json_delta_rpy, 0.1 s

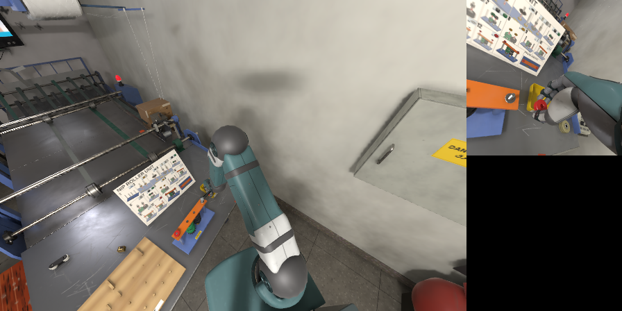R 556 108 187, 0 -1 -100, 98 19 0, 22, tips 16 27 125, 24 64 125, 6 65 126. Base. Camera 18 146 993, 68 -24 -69, -33 -94 0

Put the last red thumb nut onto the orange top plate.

{"arm": {"position": {"x": -6.7, "y": 14.9, "z": 5.2}, "rotation": {"roll": -0.1, "pitch": -0.1, "yaw": 1.8}, "grip": 0.07}}
